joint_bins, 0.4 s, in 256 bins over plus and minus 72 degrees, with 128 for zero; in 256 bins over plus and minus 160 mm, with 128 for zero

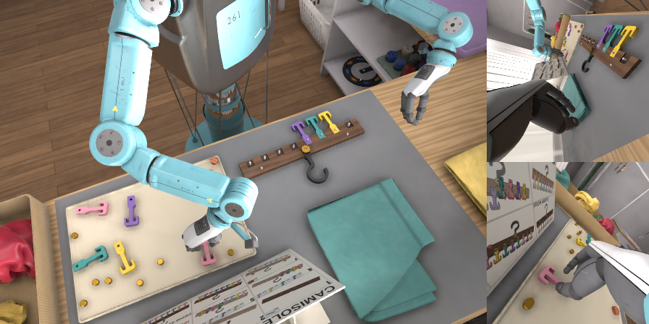R joints 40 55 -44 87 40 -114 142, 401 -495 51, 0 0 -100, -57 -82 0, 12, tips 15 28 124, 15 66 125, 6 43 74. L joints 65 15 -38 50 86 -74 -106, 634 97 147, 44 -25 -86, 34 94 -10, 10, tips 15 -34 124, 21 -59 125, 4 -59 125. Torso joints 320. Base. Camera 651 -587 880, -34 35 -87, 77 63 -5

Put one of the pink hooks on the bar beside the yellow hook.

128 127 128 127 127 129 128 31 128 128 128 128 128 128 128 128 128 128 128 128 128 128 128 128 28 128 128 128 128 128 128 128 128 128 128 128 128 128
